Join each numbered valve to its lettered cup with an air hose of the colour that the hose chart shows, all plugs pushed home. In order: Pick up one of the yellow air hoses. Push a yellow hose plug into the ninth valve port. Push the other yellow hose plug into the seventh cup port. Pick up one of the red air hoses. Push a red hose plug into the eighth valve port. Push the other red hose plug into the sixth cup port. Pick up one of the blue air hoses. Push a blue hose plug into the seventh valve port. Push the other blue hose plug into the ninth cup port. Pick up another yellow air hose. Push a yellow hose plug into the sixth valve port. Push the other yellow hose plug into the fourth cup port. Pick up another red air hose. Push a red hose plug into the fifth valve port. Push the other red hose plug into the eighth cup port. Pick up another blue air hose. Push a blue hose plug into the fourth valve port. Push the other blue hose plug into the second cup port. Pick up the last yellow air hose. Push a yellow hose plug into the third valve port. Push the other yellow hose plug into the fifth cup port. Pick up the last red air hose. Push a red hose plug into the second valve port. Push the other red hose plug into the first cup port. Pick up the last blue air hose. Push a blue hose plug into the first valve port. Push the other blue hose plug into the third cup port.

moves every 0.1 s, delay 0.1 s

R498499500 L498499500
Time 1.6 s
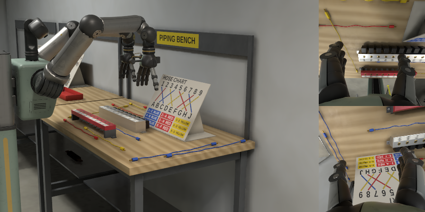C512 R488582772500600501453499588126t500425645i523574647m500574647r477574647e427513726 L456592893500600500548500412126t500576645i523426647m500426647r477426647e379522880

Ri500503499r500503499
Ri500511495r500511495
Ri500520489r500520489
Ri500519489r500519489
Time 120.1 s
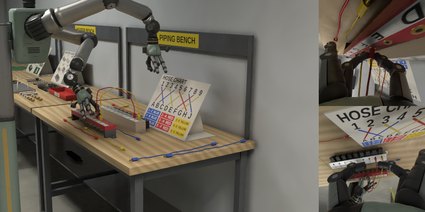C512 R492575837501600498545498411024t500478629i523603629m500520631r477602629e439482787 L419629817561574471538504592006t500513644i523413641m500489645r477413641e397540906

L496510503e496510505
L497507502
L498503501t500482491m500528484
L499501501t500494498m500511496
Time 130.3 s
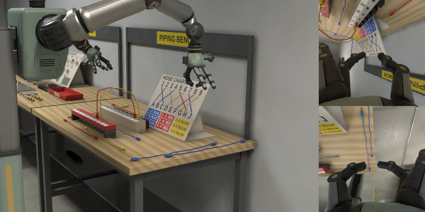C512 R537575719501600498553498415024t500478629i523603629m500520631r477602629e490483664 L428575866573562470538500592029t500524645i523400631m500478646r477400631e317517837

hold
hold
hold
hold
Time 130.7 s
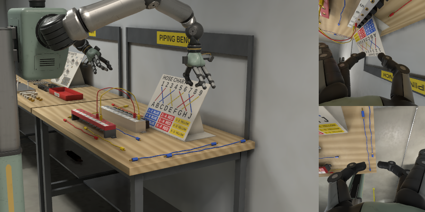C512 R537575720501600498553498415024t500478629i523603629m500520631r477602629e490483665 L428576866573562470538500592029t500524645i523400631m500478646r477400631e316517837

hold
hold
R499505499
R499513497
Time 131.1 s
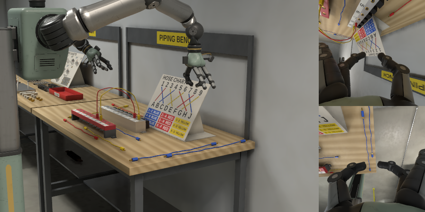C512 R537575719501600498553498415024t500478629i523603629m500520631r477602629e490483665 L428576866573562470538500592029t500524645i523400631m500478646r477400631e317517837

R499524496
R500534497
R500544498e510532503
R500548498e510536503
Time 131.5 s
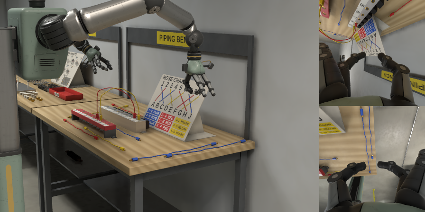C512 R537585719501600498553498415024t500478629i523603629m500520631r477602629e492488665 L428576866573562470538500592029t500524645i523400631m500478646r477400631e317517837

R499551497e508537503
R499551497e506538506
R499551497e504536507 L499498498
R499550498e502535510
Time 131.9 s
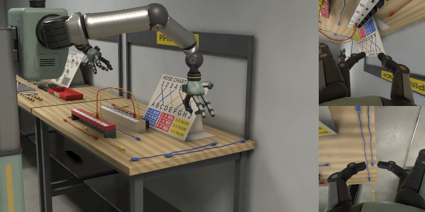C512 R537608719501600498553498415024t500478629i523603629m500520631r477602629e495504666 L428576866573562470538500592029t500524645i523400631m500478646r477400631e317517837

R500544497500500499500
R499538497
R499527498
R499516498
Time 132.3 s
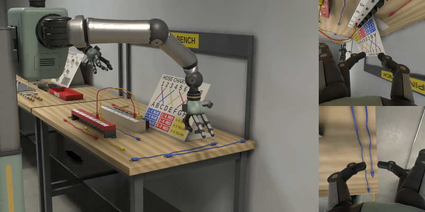C512 R537628718501600497553497415024t500478629i523603629m500520631r477602629e496517669 L428576866573562470538500592029t500524645i523400631m500478646r477400631e317517837

R499507498
hold
hold
hold
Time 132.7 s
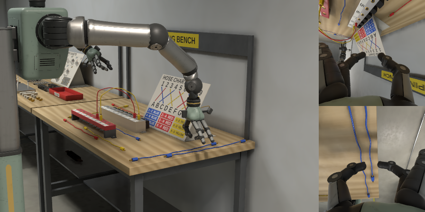C512 R537632718501600498553497415024t500478629i523603629m500520631r477602629e495520670 L428576866573562470538500592029t500524645i523400631m500478646r477400631e317517837

R500499499
hold
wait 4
R500499497
hold
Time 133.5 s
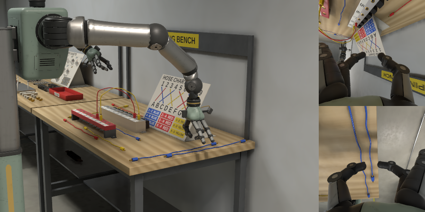C512 R538632718501600498553497415024t500478629i523603629m500520631r477602629e496520670 L428576866573562470538500592029t500524645i523400631m500478646r477400631e317517837

hold
hold
R500504499t500502500m500499500
R500510499t500504499i500497502m500496499r500499501
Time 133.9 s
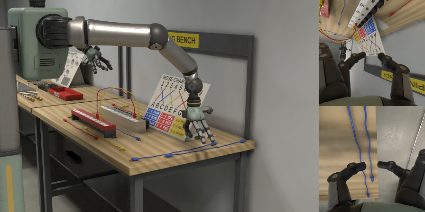C512 R538633718501600498553497415024t500479629i523603629m500520631r477602629e495521670 L428576866573562470538500592029t500524645i523400631m500478646r477400631e317517837

R500519500500501500500t500502500i500499500m500499500r500501500
R501524501t500502499m500498499r500500501
R500526501t500499500i500502499m500500501r500500501
R500524501i500501500
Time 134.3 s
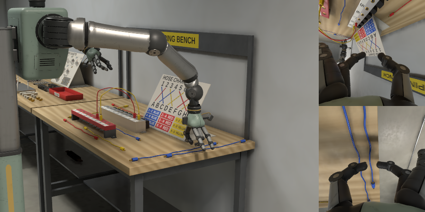C512 R538641719501600497552497415019t500481628i523601629m500518630r477603629e494526674 L428576866573562470538500592029t500524645i523400631m500478646r477400631e317517837

R500518500501500499500t500499501i500501500
R500511499t500501501m500498500r500501499
R499506498t500505500m500495499
R499504498m500494500
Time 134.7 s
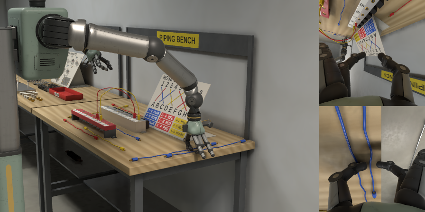C512 R538648719501600498552498415019t500481629i523603629m500517631r477601631e492533677 L428576866573562470538500592029t500524645i523400631m500478646r477400631e317517837

Rm500495500
Rt500503500m500495500
Rt500503501m500495500
Rt500503501m500495500
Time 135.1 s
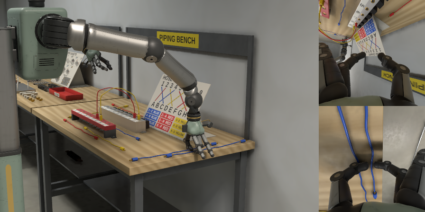C512 R538649720502600499553498415009t500484628i523602630m500511630r477601631e492533677 L428576866573562470538500592029t500524645i523400631m500478646r477400631e317517837

Rt500504501m500496501
Rm500495501
Rt500504500m500495500
Rt500504500m500495500
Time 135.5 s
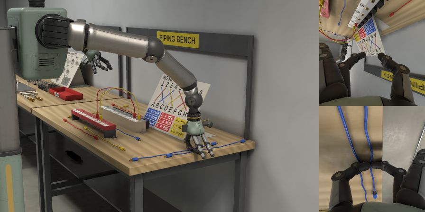C512 R538648720502600499552498415000t500487628i523602630m500505630r477601631e492533677 L428576866573562470538500592029t500524645i523400631m500478646r477400631e317517838

Rt500504500m500496500
Rt500501500m500498499
R499501496t500503499i500498502m500494497r500499501
R499498496499500500500t500504498i500494505m500493496r500495504
R499488497i500492507r500492506
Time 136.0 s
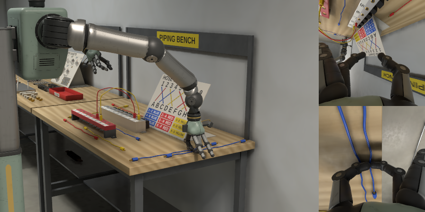C512 R539648719502600499552498415000t500487629i523601631m500503631r477600631e492533677 L428576866573562470538500592029t500524645i523400631m500478646r477400631e317517837

R499476498i500493506r500493505
R496466497i500493505r500493505
R492462494r500493504
R484464489501500501500i500496503r500493504
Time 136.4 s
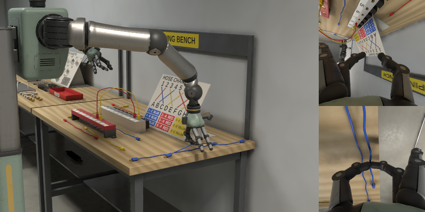C512 R538638718502600498552497415000t500487629i523591638m500503631r477591638e495526673 L428576866573562470538500592029t500524645i523400631m500478646r477400631e317517837

R476470484502500502500i500495503r500493504
R467478478502500502500i500496502r500493504
R460484474502500502500i500499501r500493503
R457487472503500502500i500497501r500495502
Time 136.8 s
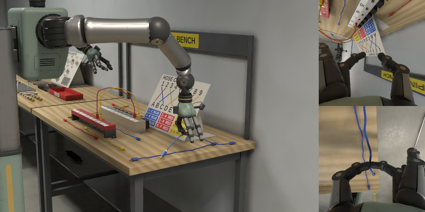C512 R526626711501600500552500415000t500487629i523586641m500503631r477582643e497514657 L428576866573562470538500592029t500524645i523400631m500478646r477400631e317517837

R456487471503500502500r500497501
R457487472503500503500i500498501
R458488473503500503500i500496502
R466487478503500503500
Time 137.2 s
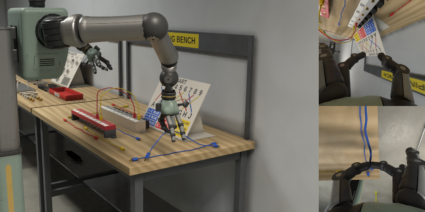C512 R507620699498600505552505415000t500487629i523584642m500503631r477578645e495510636 L428575866573562470538500592029t500524645i523400631m500478646r477400631e317517837

R477486485503500503500e492492478
R496484497503500503500i500498501e496492490
R513483507504500503500t500505498i500498501e499494500
R528482516505500503500
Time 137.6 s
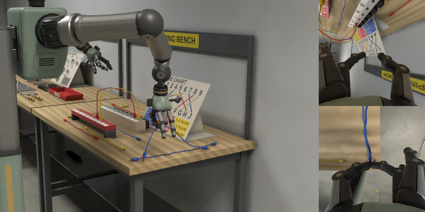C512 R500614695494599510552511415000t500488629i523580644m500503631r477578645e491508624 L428575866573562470538500592029t500524645i523400631m500478646r477400631e317517838

R537479522505500504500
R539475523506500504500
R537473521507500504500
R534471520509501505500
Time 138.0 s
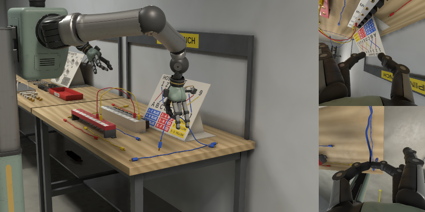C512 R516604705489598518551521417000t500488629i523579645m500504631r477578645e492505629 L428576866573562470538500592029t500524645i523400631m500478646r477400631e317517838

R533469520509502505500
R535471521509504504500
R536474524509506504500
R537477525509506504500
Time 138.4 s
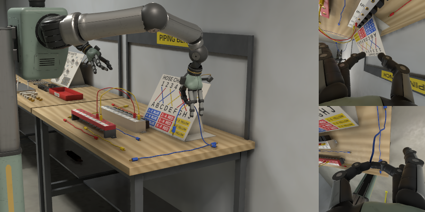C512 R533590717482592534544538418000t500488629i523579645m500504631r477578645e495503640 L428575866573562470538500592029t500524645i523400631m500478646r477400631e317517837

R538479525509507504500
R537481525509508504500
R535483524510508504500
R531485521510508503500
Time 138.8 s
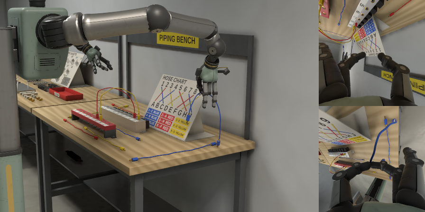C512 R548583727480587546533550420000t500488629i523579645m500504631r477578645e496504652 L428576866573562470538500592029t500524645i523400631m500478646r477400631e317517837

R525488516509508502500m500492495
R516492510507506502500
R509495505505504501500
R504497501503502500500
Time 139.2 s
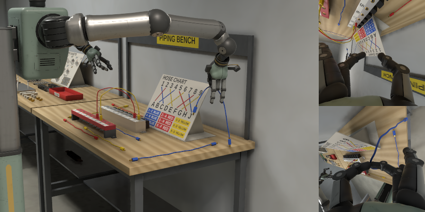C512 R558578735482580557524560424000t500488629i523579645m500503631r477578645e496507664 L428576866573562470538500592029t500524645i523400631m500478646r477400631e316517837

R500498499
hold
hold
hold
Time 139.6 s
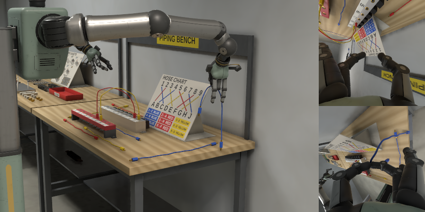C512 R558578735483579559523561424000t500488629i523579645m500504631r477578645e496508664 L428575866573562470538500592029t500524645i523400631m500478646r477400631e316517837

hold
hold
hold
hold
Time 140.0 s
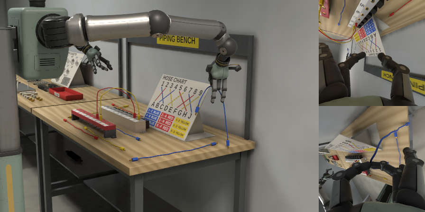C512 R558578735483579559523561424000t500488629i523579645m500504631r477578645e496508664 L428576866573562470538500592029t500524645i523400631m500478646r477400631e317517837

hold
hold
hold
hold
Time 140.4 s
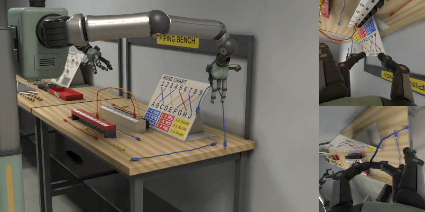C512 R558578735483579559523561424000t500488629i523579645m500504631r477578645e496508664 L428576866573562470538500592029t500524645i523400631m500478646r477400631e317517837

hold
hold
hold
hold
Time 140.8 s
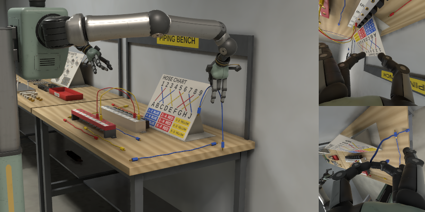C512 R558578735483579559523561424000t500488629i523579645m500504631r477578645e496508664 L428576866573562470538500592029t500524645i523400631m500478646r477400631e317517837

hold
hold
hold
hold
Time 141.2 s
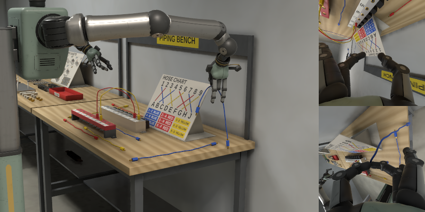C512 R558578735483579559523561424000t500488629i523579645m500504631r477578645e496508664 L428576866573562470538500592029t500524645i523400631m500478646r477400631e317517837

hold
hold
hold
hold
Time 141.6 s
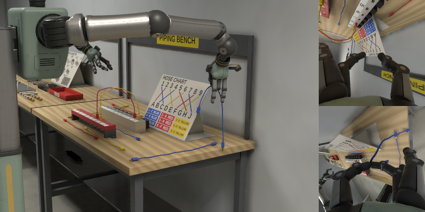C512 R558578735483579559523561424000t500488629i523579645m500504631r477578645e496508664 L428576866573562470538500592029t500524645i523400631m500478646r477400631e317517837

hold
hold
hold
hold
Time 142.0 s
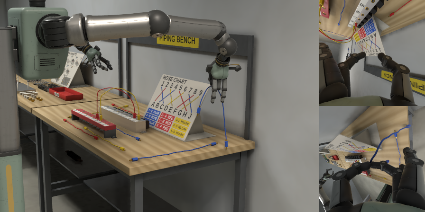C512 R558578735483579559523561424000t500488629i523579645m500504631r477578645e496508664 L428576866573562470538500592029t500524645i523400631m500478646r477400631e317517837

hold
hold
hold
hold
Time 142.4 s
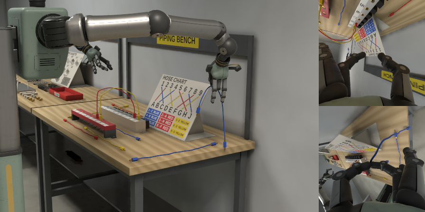C512 R558578735483579559523561424000t500488629i523579645m500504631r477578645e496508664 L428576866573562470538500592029t500524645i523400631m500478646r477400631e317517837

hold
hold
hold
hold
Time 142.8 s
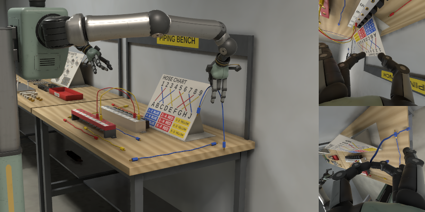C512 R558578735483579559523561424000t500488629i523579645m500504631r477578645e496508664 L428576866573562470538500592029t500524645i523400631m500478646r477400631e317517837

hold
hold
hold
hold
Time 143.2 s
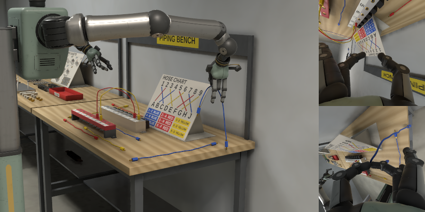C512 R558578735483579559523561424000t500488629i523579645m500503631r477578645e496508664 L428576866573562470538500592029t500524645i523400631m500478646r477400631e317517837

hold
hold
hold
hold
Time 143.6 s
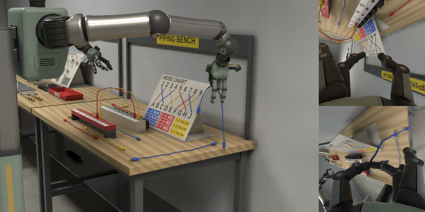C512 R558578735483579559523561424000t500488629i523579645m500503631r477578645e496508664 L428576866573562470538500592029t500524645i523400631m500478646r477400631e317517837

hold
hold
R500499495 L501504499501502500500
R502499492 L504510499501504501500
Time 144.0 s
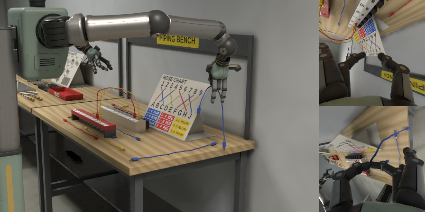C512 R558578735483579559523561424000t500488629i523579645m500503631r477578645e496508664 L428576866573562470539500592029t500524645i523400631m500478646r477400631e317517837

R503498489 L508519500501507502500
R504498487 L511528501502511502500
R506499485 L514536501503514502500
R505499486 L516540500503515503500
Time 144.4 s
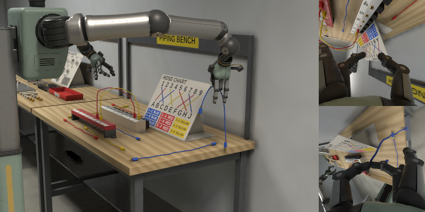C512 R561577731483579559523561424000t500488629i523579645m500503631r477578645e496508663 L432586867566564462551499586029t500524645i523400631m500478646r477400631e326518841

R503498488 L518538494504515504500
R502498491 L520533487504516503500
R499497494 L521527478504516503500
R497496496 L523522470504516504500
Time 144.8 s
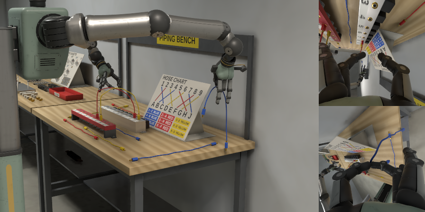C512 R563577727483579559523561424000t500488629i523579645m500503631r477578645e496508663 L440603864552569450570498571029t500524645i523400631m500478646r477400631e348521846

R497493498 L524518465504516504500
R498491498 L523517463504515503500
R497489499 L519515465503514503500
R495486500 L514513469502512503500
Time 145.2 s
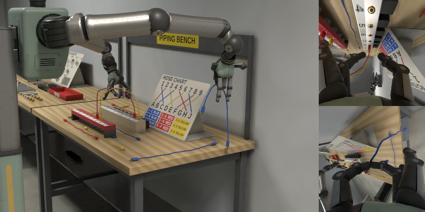C512 R563574727483579559523561424000t500488629i523579645m500503631r477578645e496506663 L450612849536574444585499553029t500524645i523400631m500478646r477400631e366523845

R491484503 L510509478502508502500
R487484505 L504506486502505501500
R483482508500501500500 L500502493
R480482511
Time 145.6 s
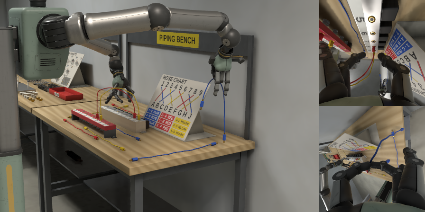C512 R559568729483579559523561424000t500488629i523579645m500503631r477578645e496502659 L454616841527577442591500542029t500524645i523400631m500478646r477400631e375524843

R476481514501501501500
R472482517501501501500
R468483520501501500500 L500499498
R464484522501501500500
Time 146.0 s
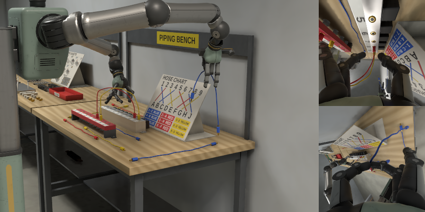C512 R549560736484578560521562424000t500488629i523579645m500503631r477578645e495499651 L453616841527577442591500543029t500524645i523400631m500478646r477400631e375524843

R460485525501502501500
R458487528
R458488531501501500500
R459489533501502500500
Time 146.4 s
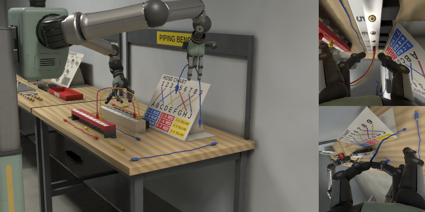C512 R532554748485578561519563424000t500488629i523579645m500503631r477578645e495499644 L454616841527577442590500543029t500524645i523400631m500478646r477400631e375524843

R460489534
R462489535501501500500
R465489537502502500500 L499499499
R466490539502502501500
